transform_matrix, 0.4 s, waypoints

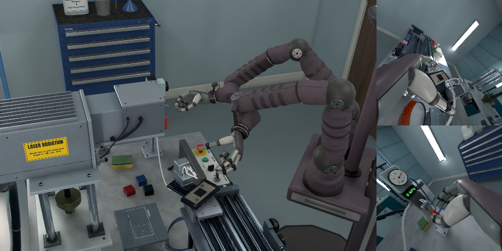R 765 62 1018, 46 81 -37, 87 -49 0, 20, tips 15 25 140, 21 59 141, 4 59 140, -12 60 136, -27 63 121. L 419 516 1162, 59 74 -31, 79 -61 4, 111, tips 15 21 139, 24 -105 141, 6 -105 140, -9 -32 70, -23 -32 63. Camera -16 1635 2103, 35 -75 -56, -90 -44 3
right matrix: 0.185 0.869 0.458 0.765 0.325 -0.494 0.806 0.062 0.927 0.000 -0.374 1.018; gripper: 0.020; thumb: 0.015 0.025 0.140; index: 0.021 0.059 0.141; middle: 0.004 0.059 0.140; ring: -0.012 0.060 0.136; little: -0.027 0.063 0.121
left matrix: 0.161 0.789 0.593 0.419 0.265 -0.613 0.744 0.516 0.951 0.037 -0.308 1.162; gripper: 0.111; thumb: 0.015 0.021 0.139; index: 0.024 -0.105 0.141; middle: 0.006 -0.105 0.140; ring: -0.009 -0.032 0.070; little: -0.023 -0.032 0.063

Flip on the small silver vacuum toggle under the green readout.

right matrix: 0.186 0.869 0.458 0.765 0.325 -0.495 0.806 0.063 0.927 -0.001 -0.374 1.018; thumb: 0.014 0.025 0.140; index: 0.021 0.059 0.140; middle: 0.004 0.060 0.140
left matrix: 0.161 0.791 0.590 0.381 0.266 -0.611 0.746 0.468 0.951 0.037 -0.308 1.175; gripper: 0.110; ring: -0.009 -0.033 0.070; little: -0.023 -0.032 0.062
